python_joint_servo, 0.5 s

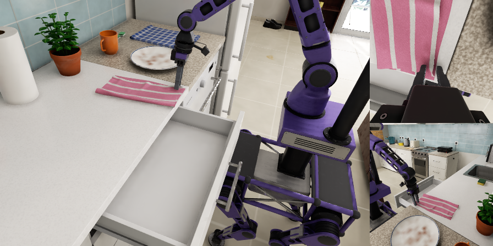R joints -2 25 11 103 4 47 0, 507 125 928, 6 14 -99, 17 -98 -13, 24. Torso joints 66. Camera 191 965 1462, 24 -74 -63, -93 -35 6
arm.servo_j([-0.028, 0.444, 0.199, 1.804, 0.063, 0.818, -0.004])
arm.gripper.move(0.024)
torso.move(0.066)

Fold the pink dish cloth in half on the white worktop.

arm.servo_j([-0.028, 0.444, 0.199, 1.805, 0.063, 0.817, -0.005])
arm.gripper.move(0.000)
